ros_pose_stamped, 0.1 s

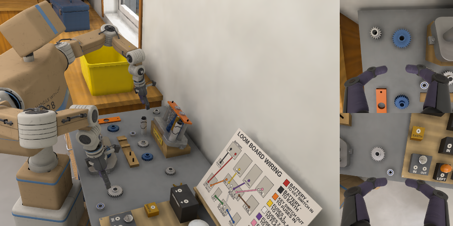R 359 -217 1022, 16 11 -98, 57 -82 0, 36, tips 0 -27 130, 0 26 131. L 391 465 965, 20 12 -97, 50 -86 -1, 37, tips 0 27 130, 0 -26 130. Base. Camera 639 -1083 1865, -6 86 -51, 99 11 7
right_pose: {position: {x: 0.3588, y: -0.2172, z: 1.0220}, orientation: {x: -0.950, y: -0.295, z: -0.094, w: 0.029}}
right_gripper: {position: 0.0361}
right_thumb: {thumb_x: 0.0000, thumb_y: -0.0268, thumb_z: 0.1297}
right_index: {index_x: 0.0000, index_y: 0.0259, index_z: 0.1306}
left_pose: {position: {x: 0.3907, y: 0.4646, z: 0.9647}, orientation: {x: -0.959, y: -0.258, z: -0.113, w: 0.034}}
left_gripper: {position: 0.0366}
left_thumb: {thumb_x: 0.0000, thumb_y: 0.0270, thumb_z: 0.1303}
left_index: {index_x: 0.0000, index_y: -0.0262, index_z: 0.1304}
base: {forward: 0.0000, left: 0.0000, turn_left: 0.000}

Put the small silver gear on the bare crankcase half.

right_pose: {position: {x: 0.3588, y: -0.2171, z: 1.0222}, orientation: {x: -0.950, y: -0.295, z: -0.094, w: 0.029}}
right_gripper: {position: 0.0362}
right_thumb: {thumb_x: 0.0000, thumb_y: -0.0271, thumb_z: 0.1299}
right_index: {index_x: 0.0000, index_y: 0.0264, index_z: 0.1309}
left_pose: {position: {x: 0.4112, y: 0.5138, z: 0.9484}, orientation: {x: -0.963, y: -0.235, z: -0.126, w: 0.033}}
left_gripper: {position: 0.0373}
left_index: {index_x: 0.0000, index_y: -0.0266, index_z: 0.1300}
base: {forward: 0.0000, left: -0.0001, turn_left: 0.000}
